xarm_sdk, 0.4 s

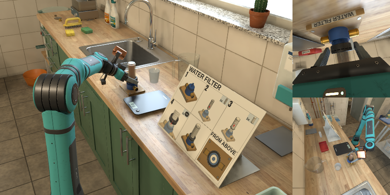R 611 469 64, 81 -9 -58, 11 99 0, 76. Base. Camera -93 -766 771, 47 73 -50, 84 -54 0
arm.set_servo_cartesian([610.5, 469.4, 63.8, 179.9, 54.9, 173.7])
arm.set_gripper_position(587)
base.move(0.0, 0.0, 0.0)

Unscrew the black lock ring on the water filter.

arm.set_servo_cartesian([609.9, 468.4, 63.5, 180.3, 55.0, 155.1])
